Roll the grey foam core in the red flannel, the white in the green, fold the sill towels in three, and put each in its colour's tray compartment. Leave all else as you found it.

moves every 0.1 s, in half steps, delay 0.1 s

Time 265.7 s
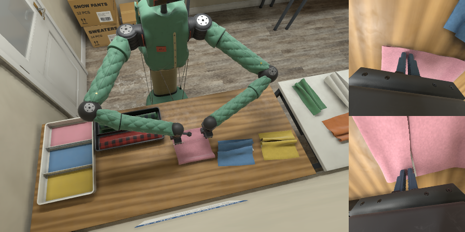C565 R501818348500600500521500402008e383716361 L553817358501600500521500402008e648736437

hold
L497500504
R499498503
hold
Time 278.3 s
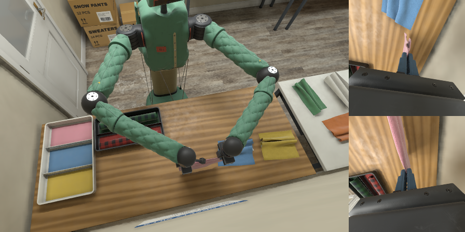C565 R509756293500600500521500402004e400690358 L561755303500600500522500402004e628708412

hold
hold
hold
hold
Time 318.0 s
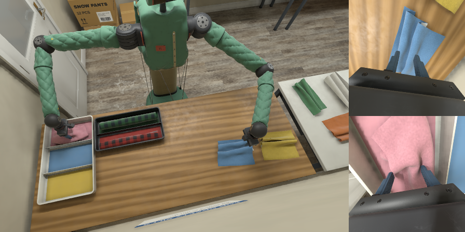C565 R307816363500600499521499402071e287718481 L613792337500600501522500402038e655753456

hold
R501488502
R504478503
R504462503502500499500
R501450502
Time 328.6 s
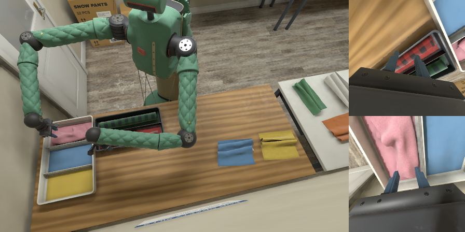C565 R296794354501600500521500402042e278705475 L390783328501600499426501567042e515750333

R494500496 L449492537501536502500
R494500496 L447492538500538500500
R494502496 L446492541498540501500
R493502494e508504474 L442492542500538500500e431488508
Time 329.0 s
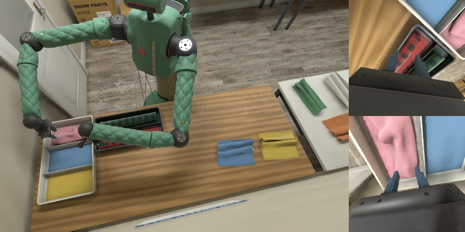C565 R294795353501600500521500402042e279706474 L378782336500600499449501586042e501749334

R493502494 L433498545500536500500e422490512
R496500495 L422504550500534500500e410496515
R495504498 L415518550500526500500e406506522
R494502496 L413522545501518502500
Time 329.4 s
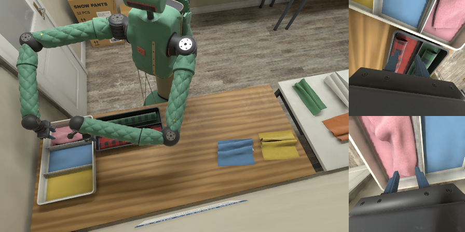C565 R292796352501600500521500402042e279705473 L365782344500600499470501595042e489747335

R493500494 L415528540
R494502496 L419538540
R494500496 L425536537498500501500
R496498495 L430532535
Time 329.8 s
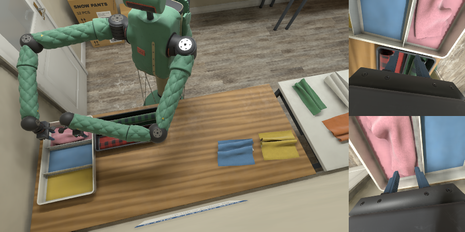C565 R290798350501600500521500402042e279706472 L347789353500600500478500597042e472749341

R496498497 L447522525
L466514518
R500496500 L485506509
hold
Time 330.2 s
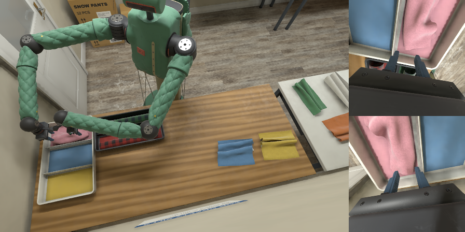C565 R289798350501600500521500402042e280706471 L335795358500600499478501598042e461751346

hold
hold
hold
hold
L504496500
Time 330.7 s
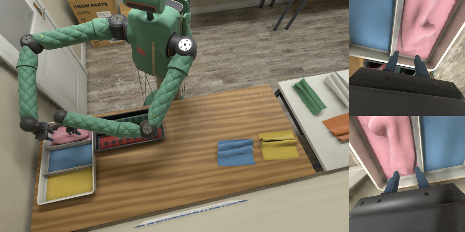C565 R289798350501600500521500402042e280706471 L334795359500600499478501598042e460751347

Le493496503
hold
hold
hold
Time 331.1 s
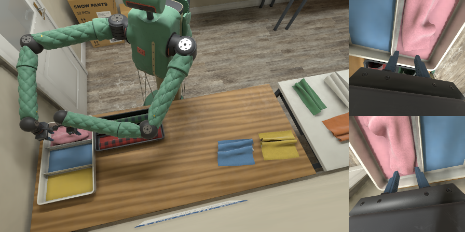C565 R289798350500600500521500402042e280706471 L335795358500600499478501598042e460750346

R500502504500500500505 L502504504500498500505
R498508505500504500500 L501514506500494500500
R496520506500508500500 L500528509500490500500
R496526506500512500497 L498536510500488500500
R493536510501514502500 L497544512500486500497
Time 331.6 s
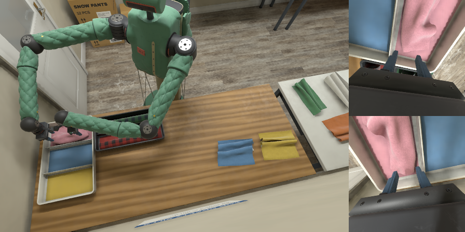C565 R288802350501600500518500402047e279708471 L334799360500600499473501596047e460754348

R494542511501516502500 L498550514500486500500
R496544511500512500500 L499550512501490502500
R499540507e508524479 L501544506499494503500
R502532504 L503532505
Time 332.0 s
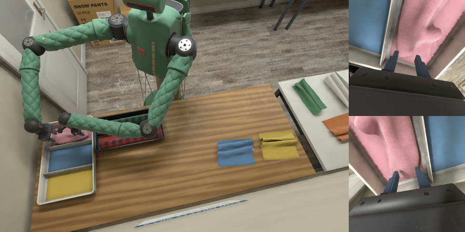C565 R286810352500600501509501400044e279711471 L333809362500600500466500594044e459759350

R503520501 L502520504
R503510501 L503510501500500500500
hold
hold
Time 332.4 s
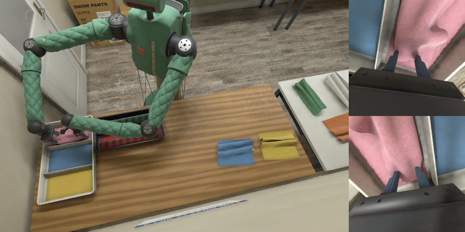C565 R286815352501600500508500400044e280713470 L333814362500600499464501593044e460761351

hold
R503498501 L503498501
R503500501 L503500501
R503502501 L503504501
R503504501 L501504502
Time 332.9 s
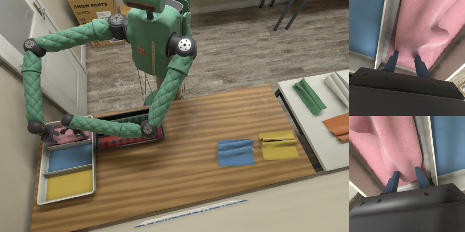C565 R286816352501600500508500400044e280713470 L333815362500600499464501593044e460761351

R503504501 L501504502
R503504501 L503504501
L503504501
R504500503 L503504501
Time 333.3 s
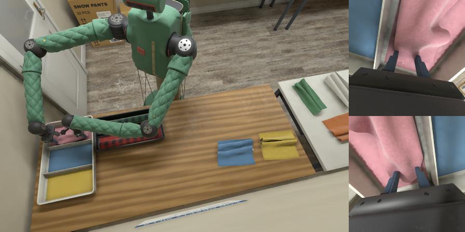C565 R286817352501600500508500400044e280714470 L333816362500600499464501593044e460762352

R504500503 L504504503
R501502502 L504504503
R503502501 L503504501
R504502503
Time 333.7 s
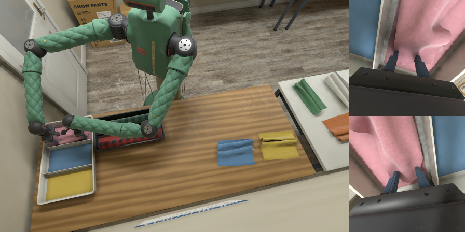C565 R286817352501600500508500400044e280714470 L333817362500600499464501593044e460763352

hold
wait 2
R503502501500500500490 L503502501500500500490
R503502501500500500490 L503502501500500500490
R504502503500500500490 L503502501500500500490
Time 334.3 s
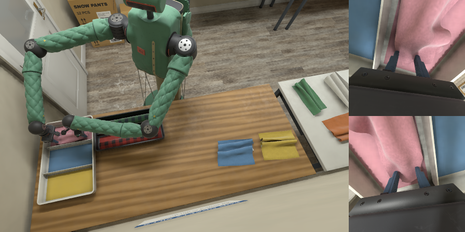C565 R286817352501600500508500400034e280714470 L333817362499600500465500594035e460763352

R504502503501500502490 L503502501499500498490
R502502504501500502490 L503504501499500498490
R501502502502500499490 L503504501498500501490
R504504503502500499490 L503502501498500501490
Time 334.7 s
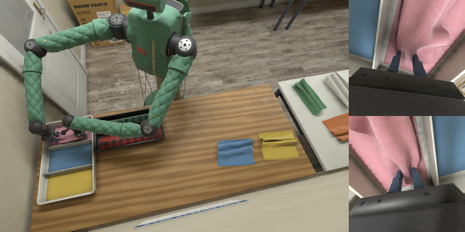C565 R286817352500600500508500400018e280714470 L333817362499600500465500594025e460763352

R504504503500500500491 L504502500500500500490
R504502503500500500491 L504504500499500498490
R502502504500500500492 L504504500499500498492
R501504502501500502492 L503502501499500498492
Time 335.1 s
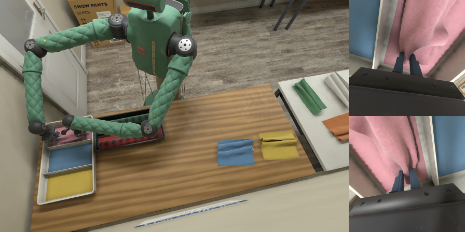C565 R286817352501600500508500400015e280714470 L333817362500600499465500594017e460763352

R503504501501500502493 L503504501500500500494
R503502501 L503504501500500500494
L504502500500500500494
L504502500500500500495
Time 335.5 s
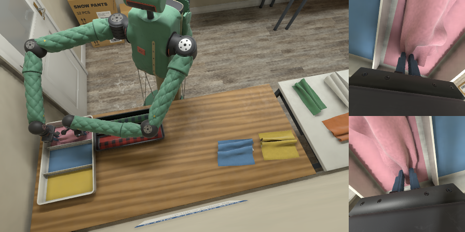C565 R286817352500600500508500400015e280714470 L333817362500600500465500593010e460763352

L503504501498500501495
hold
L503504501499500498500
hold
hold
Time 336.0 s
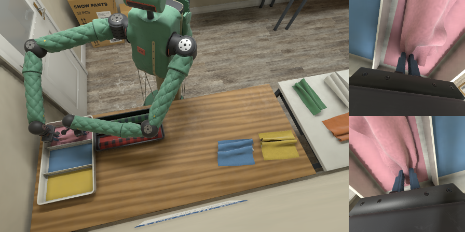C565 R286817352500600500508500400015e280714470 L333817362500600499464500593009e460763352

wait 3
R502498504 L504498500500502500500
R502492504500498500500 L504490500500504500500
R503482505500494500500 L504478503500508500500
R503472505500490500500 L504468505498510501500
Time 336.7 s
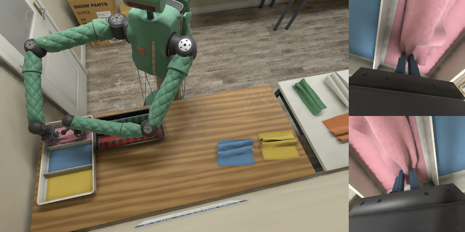C565 R286817352500600500509500400014e280714470 L333817362500600500466500594009e460763352

R502462508500488500500 L505458506498512501500
R500456509500488500500 L506454508500512500500
R499452507500490500500 L504454509500512500500
R498454505500490500500 L502458508500510500500
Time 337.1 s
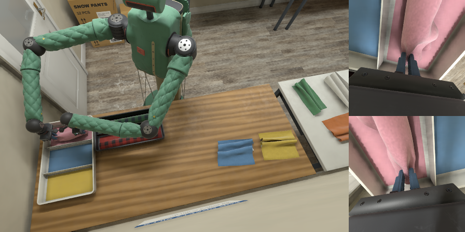C565 R286810354500600500517500402014e279711474 L334809363500600499474501596009e460758350

R497456508 L501460511
R495458513 L502460514500504500500
R495458513502498499500 L503460516
R495458513 L502456514500502500500
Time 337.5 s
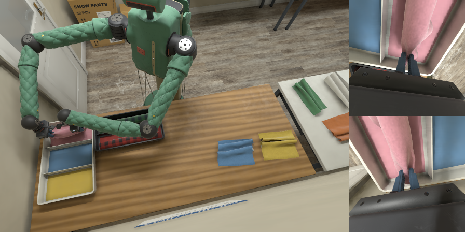C565 R284801355500600500521500402014e278708477 L334801365500600499478501597009e459755349

R499462512 L502460514
R499466512 L501466513
R500472509 L503474512
R499478507 L503480507e487490501
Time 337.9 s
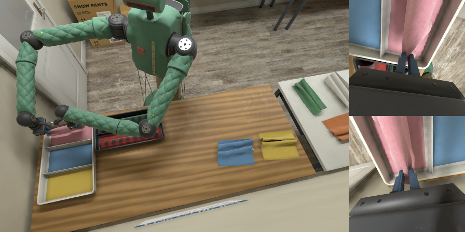C565 R284795357501600501522500402014e277706479 L333795368500600499478501598009e458753349

R502488504e504502485
Re505502482
hold
hold
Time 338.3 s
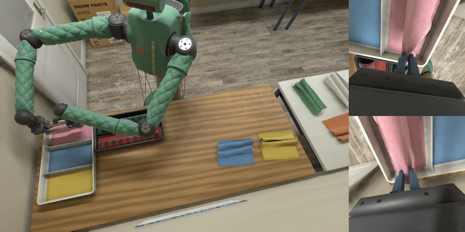C565 R283793358501600501522500402014e277704480 L333792368500600499478501598009e458751348

hold
hold
hold
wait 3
R501498506 L503496505
